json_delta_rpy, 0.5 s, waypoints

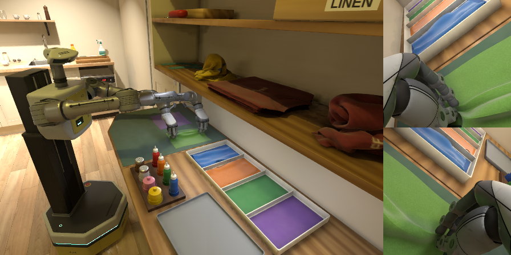R 656 49 35, 0 0 -100, 54 -84 0, 0, tips 18 45 133, 26 60 135, 7 58 134, -11 47 60. L 835 135 30, 0 0 -100, -53 85 0, 0, tips 18 -46 133, 26 -60 135, 6 -53 132, -11 -47 61. Base. Camera 796 -1111 699, -2 89 -46, 100 3 2

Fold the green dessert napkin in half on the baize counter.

{"right": {"position": {"x": 1.7, "y": -3.3, "z": 11.8}, "rotation": {"roll": -1.2, "pitch": -0.8, "yaw": 0.0}, "thumb": {"thumb_x": 0.9, "thumb_y": 13.4, "thumb_z": -5.3}, "index": {"index_x": -1.7, "index_y": -8.0, "index_z": -3.0}, "middle": {"middle_x": -1.0, "middle_y": -5.2, "middle_z": -2.3}, "ring": {"ring_x": 0.0, "ring_y": -0.8, "ring_z": 0.4}}, "left": {"position": {"x": -0.3, "y": 0.7, "z": 15.2}, "rotation": {"roll": -1.1, "pitch": -0.8, "yaw": 0.7}, "thumb": {"thumb_x": 1.0, "thumb_y": -11.5, "thumb_z": -4.5}, "index": {"index_x": -2.0, "index_y": 9.3, "index_z": -3.0}, "middle": {"middle_x": -0.1, "middle_y": 2.8, "middle_z": -1.2}, "ring": {"ring_x": 0.0, "ring_y": 0.2, "ring_z": 0.3}}}
